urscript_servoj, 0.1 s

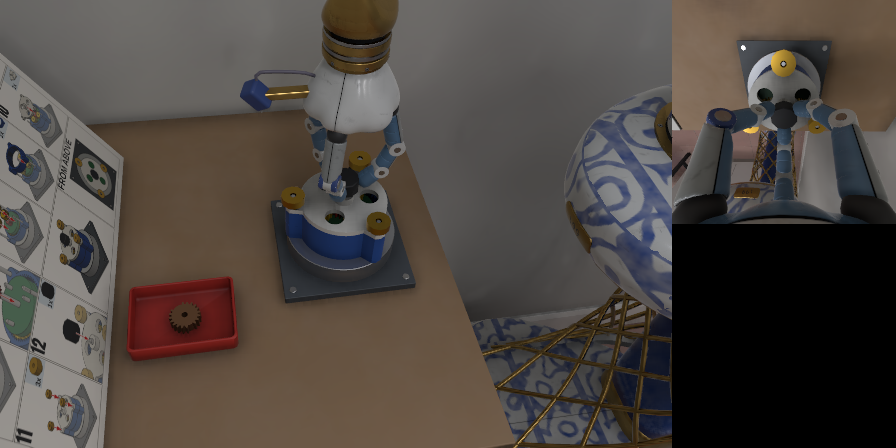R joints -18 32 -30 117 26 38 89, 464 -46 114, 0 1 -100, -48 -88 -1, 25, tips 0 -20 146, 18 10 146, -18 11 146. Torso joints 573. Base. Camera 568 404 565, -14 -64 -75, -99 16 5
servoj([-0.3122, 0.5587, -0.5201, 2.0397, 0.4594, 0.6581, 1.5563])
rq_move(210)
set_thumb([0.000, -0.020, 0.146])
set_index([0.018, 0.010, 0.146])
set_middle([-0.018, 0.011, 0.146])
set_torso([0.573])
set_base([0.000, 0.000, 0.0000])

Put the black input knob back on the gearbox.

servoj([-0.3076, 0.5679, -0.5132, 2.0393, 0.4662, 0.6502, 1.5519])
rq_move(237)
set_thumb([0.000, -0.006, 0.139])
set_index([-0.002, -0.001, 0.135])
set_middle([0.001, 0.001, 0.135])
set_base([0.000, 0.000, 0.0001])
